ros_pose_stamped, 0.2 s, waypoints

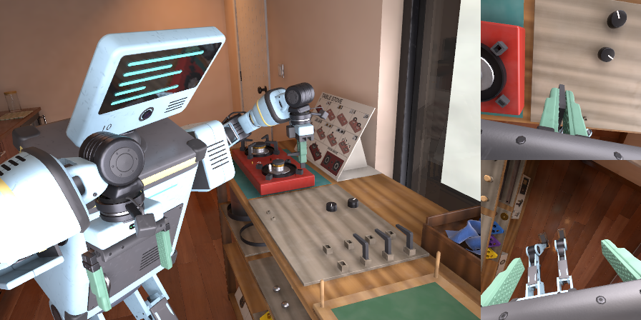R 352 -175 1111, 0 0 -100, 0 -100 0, 110. L 225 568 1059, 2 1 -100, 74 -68 1, 8. Base. Camera 818 -445 1479, -61 72 -33, 78 62 -8
right_pose: {position: {x: 0.3515, y: -0.1748, z: 1.1108}, orientation: {x: -1.000, y: 0.000, z: -0.001, w: 0.000}}
right_gripper: {position: 0.1100}
left_pose: {position: {x: 0.2253, y: 0.5676, z: 1.0589}, orientation: {x: -0.916, y: -0.402, z: -0.009, w: 0.001}}
left_gripper: {position: 0.0076}
base: {forward: 0.0000, left: 0.0000, turn_left: 0.000}

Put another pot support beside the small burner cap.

right_pose: {position: {x: 0.3511, y: -0.1741, z: 1.1105}, orientation: {x: -1.000, y: 0.000, z: 0.000, w: 0.000}}
left_pose: {position: {x: 0.1925, y: 0.6004, z: 1.0589}, orientation: {x: -0.879, y: -0.476, z: -0.004, w: 0.002}}
left_gripper: {position: 0.0000}
base: {forward: 0.0002, left: -0.0001, turn_left: 0.000}
